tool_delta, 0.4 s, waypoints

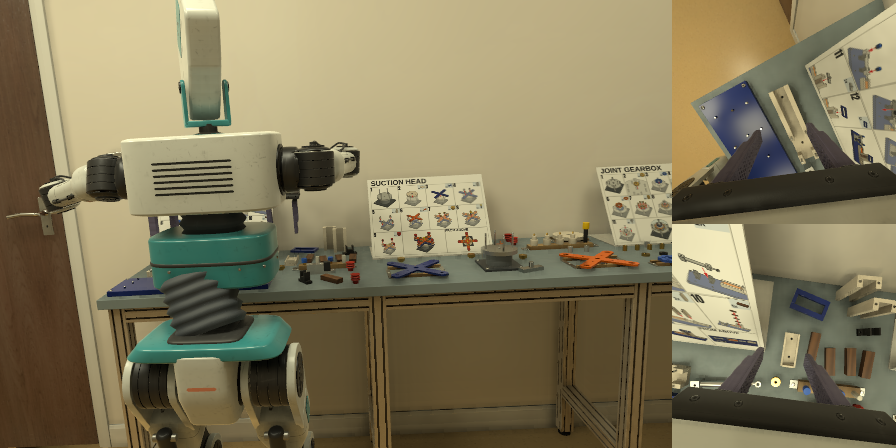R -199 315 1650, 0 98 18, 100 0 -3, 74. L -572 326 1538, 0 100 -1, 33 1 95, 82. Base. Camera 434, -1 18 98, 100 5 0

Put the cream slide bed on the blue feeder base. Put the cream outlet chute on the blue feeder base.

R498518525500480501492 L489522517500500469496 B500500500
